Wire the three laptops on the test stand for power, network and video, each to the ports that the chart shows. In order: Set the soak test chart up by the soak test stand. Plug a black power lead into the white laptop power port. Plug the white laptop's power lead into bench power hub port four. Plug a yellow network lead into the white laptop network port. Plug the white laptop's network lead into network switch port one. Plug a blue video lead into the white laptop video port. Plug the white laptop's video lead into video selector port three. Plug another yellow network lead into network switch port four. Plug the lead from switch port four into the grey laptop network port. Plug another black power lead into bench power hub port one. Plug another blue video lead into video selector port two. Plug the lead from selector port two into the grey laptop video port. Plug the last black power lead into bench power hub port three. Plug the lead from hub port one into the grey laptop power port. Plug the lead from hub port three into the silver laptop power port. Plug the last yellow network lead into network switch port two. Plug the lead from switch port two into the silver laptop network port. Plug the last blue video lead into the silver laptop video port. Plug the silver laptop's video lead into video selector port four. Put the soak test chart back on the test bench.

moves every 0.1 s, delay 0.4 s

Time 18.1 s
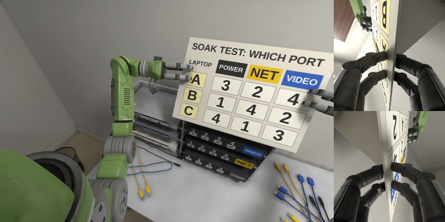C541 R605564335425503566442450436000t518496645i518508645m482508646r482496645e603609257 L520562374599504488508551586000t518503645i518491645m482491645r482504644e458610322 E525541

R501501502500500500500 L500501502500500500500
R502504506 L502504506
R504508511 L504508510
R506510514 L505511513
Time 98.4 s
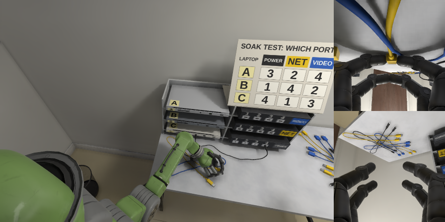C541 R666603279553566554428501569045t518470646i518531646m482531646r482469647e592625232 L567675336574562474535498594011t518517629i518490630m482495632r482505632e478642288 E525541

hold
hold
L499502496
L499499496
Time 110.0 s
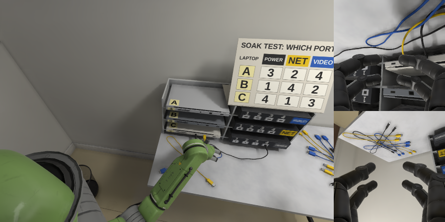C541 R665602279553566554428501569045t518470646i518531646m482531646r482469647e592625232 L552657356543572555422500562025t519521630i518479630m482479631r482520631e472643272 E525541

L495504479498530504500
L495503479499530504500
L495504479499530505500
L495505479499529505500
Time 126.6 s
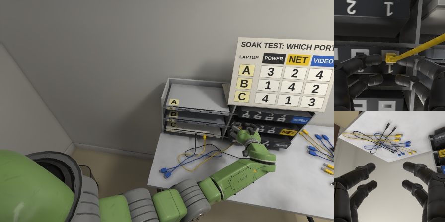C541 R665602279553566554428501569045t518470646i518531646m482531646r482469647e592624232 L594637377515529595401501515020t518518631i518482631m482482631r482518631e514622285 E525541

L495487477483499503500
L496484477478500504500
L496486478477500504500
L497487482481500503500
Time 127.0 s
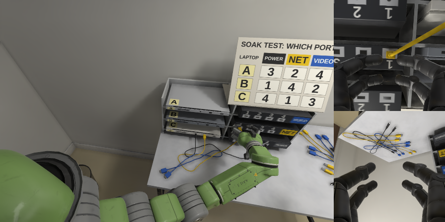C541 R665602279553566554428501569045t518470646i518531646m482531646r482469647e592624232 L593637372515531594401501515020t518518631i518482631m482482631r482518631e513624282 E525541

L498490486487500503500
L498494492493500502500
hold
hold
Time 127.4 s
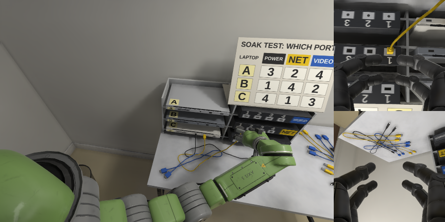C541 R665602279553566554428501569045t518470646i518531646m482531646r482469647e592624232 L592633363513553584401500515020t518518631i518482631m482482631r482518631e515618282 E525541

hold
hold
hold
hold
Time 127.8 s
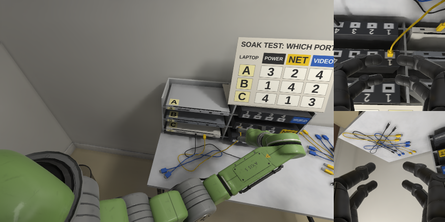C541 R665602279553566554428501569045t518470646i518531646m482531646r482469647e592624232 L592630358511566574401499515020t518518631i518482631m482482631r482518631e517615283 E525541

hold
L499503503t500502500i500498500m500498500r500502500
L499507506
L499511510501501499500r500502500
L499513513502502499500
L498512512502502499500
L499507508502501499500
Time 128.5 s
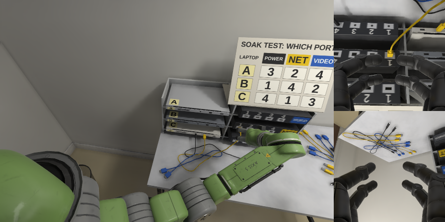C541 R665602279553566554428501569045t518470646i518531646m482531646r482469647e592624232 L592630358511566574401499515020t518518631i518482631m482482631r482518631e517615283 E525541

L499504503
L499501501
hold
hold
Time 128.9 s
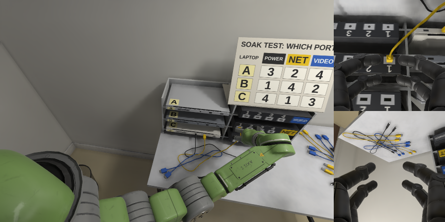C541 R665602279553566554428501569045t518470646i518531646m482531646r482469647e592624232 L592636364513565575401500517024t518520631i518480631m482480631r482520631e515616285 E525541

L500500503502500500500
L501502508503500499500
L501505514505500499500
L501507517506500499500
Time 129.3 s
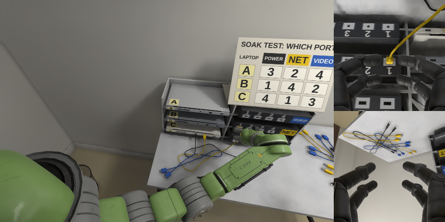C541 R665602279553566554428501569045t518470646i518531646m482531646r482469647e592624232 L592637365513564576401500517024t518520631i518480631m482480631r482520631e515617285 E525541

L501506515506500499500
L501503511504501499500
L500501505502501499500
L499500501
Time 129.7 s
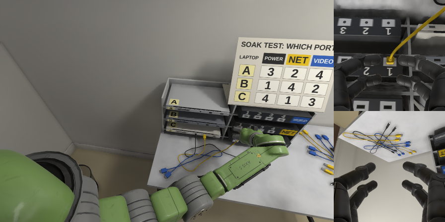C541 R665602279553566554428501569045t518470646i518531646m482531646r482469647e592624232 L593638369513561578401500517024t518520631i518480631m482480631r482520631e516617286 E525541

hold
hold
L498499500t500496500i500503500m500503500r500497500
L497499500501500500500t500494500i500505500m500505500r500495500
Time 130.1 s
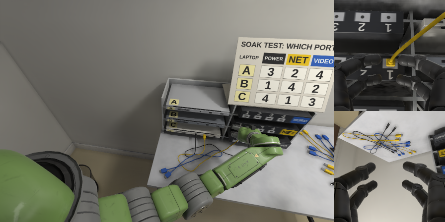C541 R665602279553566554428501569045t518470646i518531646m482531646r482469647e592624232 L594640374514556582402500517024t518520631i518480631m482480631r482520631e516617288 E525541

Li500505500m500505500r500495500
Lt500497500i500505500m500505500r500495500
L499498500t500498500i500505500m500505500r500495500
Lt500498500i500505500m500505500r500495500
Lt500497500i500505500m500505500r500495500
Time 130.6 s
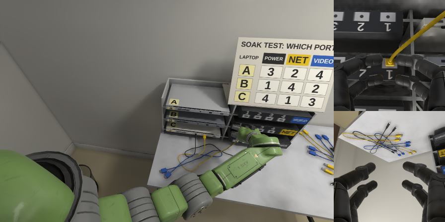C541 R665602279553566554428501569045t518470646i518531646m482531646r482469647e592624232 L594640374514555582402499518016t518515631i518483631m482484631r482517631e516617288 E525541

Lt500496500i500505500m500505500r500495500
Lt500496500i500505500m500505500r500495500
Lt500500499i500501499m500501499r500499499
Lt500493495i500512492m500511493r500489493
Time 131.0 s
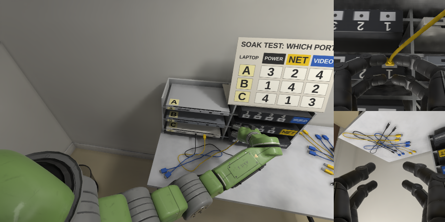C541 R665602279553566554428501569045t518470646i518531646m482531646r482469647e592624232 L594640374514555582402499518009t518513631i518488631m482489631r482512631e516617288 E525541

Lt500486490i500522484m500520485r500480485
Lt500481486i500527477m500525479r500474479
Lt500482487i500527478
L498498501t500486490i500523483m500521485r500480485
L499498503t500490494i500518489m500516490r500484490
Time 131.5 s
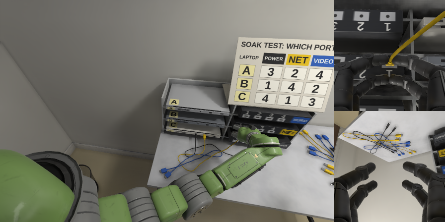C541 R665602279553566554428501569045t518470646i518531646m482531646r482469647e592624232 L594640374514555582402499518003t519511631i518492631m482493630r482507630e516617288 E525541

L499497505t500492495i500515491m500513492r500487492
L499497507t500490494i500518489m500516490r500485490
L498498508t500488492i500520486m500518487r500482487
L498499509t500486491i500522485m500520485r500480485
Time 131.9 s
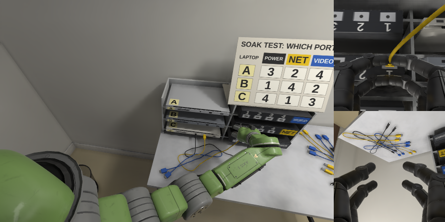C541 R665602279553566554428501569045t518470646i518531646m482531646r482469647e592624232 L594641374514555582402499518000t519508629i518493630m482495629r482505629e515617288 E525541

L498499509t500485490i500524482m500523482r500477482
L498498509t499483489i500526481m500525480r500475480
L499497509
L499496510
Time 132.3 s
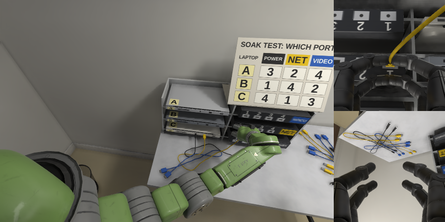C541 R665601279553566554428501569045t518470646i518531646m482531646r482469647e592624233 L594641376514556582402499518000t519508629i518493629m482495629r482505629e516616289 E525541

Lt500484491i500525483
L499494509501499499500
L499495506
L498495504
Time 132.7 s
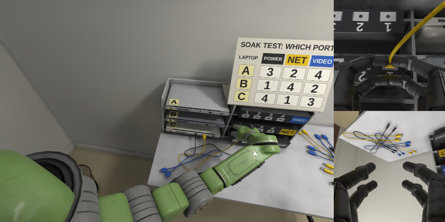C541 R665601279553566554428501569045t518470646i518531646m482531646r482469647e592624233 L594641377515556582402499518000t518508627i518494628m482495629r482505629e516616290 E525541

hold
hold
hold
hold
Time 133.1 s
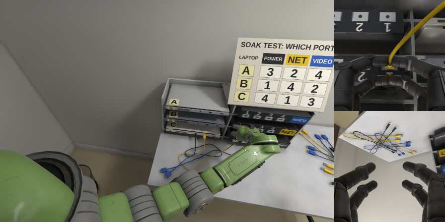C541 R665602279553566554428501569045t518470646i518531646m482531646r482469647e592624233 L594641376514556582402499518000t518508627i518494627m482495629r482505629e516616290 E525541

L498496503m500524480r500476480
L498496501t500490495i500518489m500517487r500483487
Lt500501500i500502498m500501497r500499496
Lt500509503i500490502m500488501r500511501
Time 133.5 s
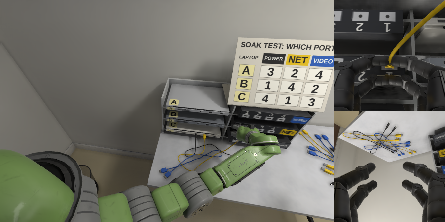C541 R665602279553566554428501569045t518470646i518531646m482531646r482469647e592624233 L594641376514556582402499518000t518508627i518494628m482495629r482505629e516616289 E525541

Lt500510503i500488502m500487502r500512502
Lt500510503i500487502r500510502
Lt500508503i500490502
L498499500t501502500i500498501
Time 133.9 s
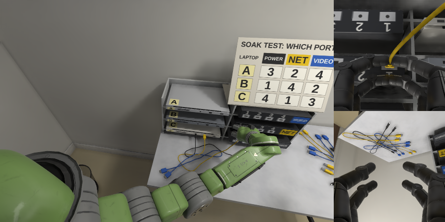C541 R665602279553566554428501569045t518470646i518531646m482531646r482469647e592624232 L594641375514556582402499517000t518509628i518493629m482495629r482506629e516617288 E525541

L498498495t500498499i500502500
L497496489
L495493482499500500500
L494490476497500501500
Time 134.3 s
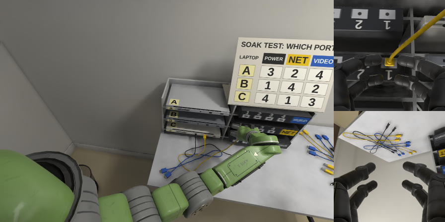C541 R665602279553566554428501569045t518470646i518531646m482531646r482469647e592624232 L594640376514555582401500517024t518520631i518480630m482483631r482517630e516616289 E525541

L493484469494500501500
L493480465492500501500
L494481468492500502500
L495486477493499502500
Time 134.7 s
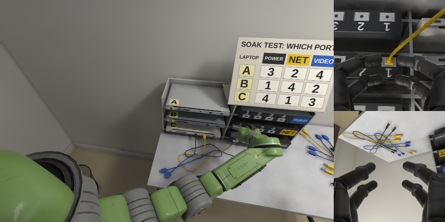C541 R665602279553566554428501569045t518470646i518531646m482531646r482469647e592624232 L593639372514556582402500517020t518518630i518482630m482482631r482518630e515618286 E525541

L497493488
L498497496
hold
hold
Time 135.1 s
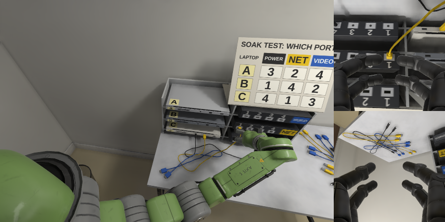C541 R665602279553566554428501569045t518470646i518531646m482531646r482469647e592624232 L591633360514563577402500518020t518518630i518482630m482482631r482518630e514618282 E525541

hold
B500495503
B500486508
B499476515
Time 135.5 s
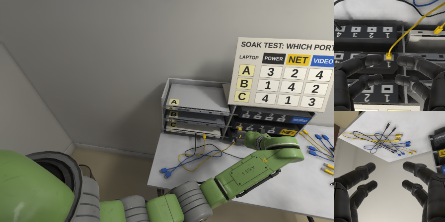C541 R665602279553566554428501569045t518470646i518531646m482531646r482469647e592624232 L590631355512566574401499517020t518518630i518482630m482482631r482518630e514617281 E525541

B499466520
B499458525
B500452529
B500448531
